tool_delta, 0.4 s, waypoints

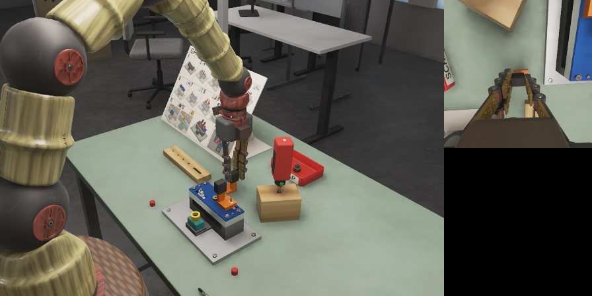R 30 669 992, 0 100 -1, -81 -1 -59, 25. Camera 735, 0 51 86, 100 0 0

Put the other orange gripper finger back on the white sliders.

R531559374500500499492
